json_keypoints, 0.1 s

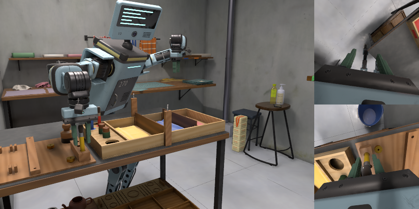R 369 -757 77, 0 0 -100, -59 -81 0, 33. L 402 165 257, 0 0 -100, -2 -100 0, 60. Base. Camera 927 -1371 377, -39 90 -21, 92 40 -1
{"right": {"points": [369.5, -756.8, 197.4, 384.9, -735.8, 77.3, 353.9, -778.5, 77.5]}, "left": {"points": [402.5, 165.0, 376.8, 401.5, 124.7, 256.9, 402.9, 204.8, 256.8]}, "base": [0.0, 0.0, 0.000]}

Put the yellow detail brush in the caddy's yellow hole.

{"right": {"points": [369.5, -756.7, 197.2, 384.0, -737.0, 77.2, 354.8, -777.2, 77.3]}, "left": {"points": [402.5, 164.9, 376.8, 401.6, 124.6, 256.9, 402.9, 204.7, 256.7]}}
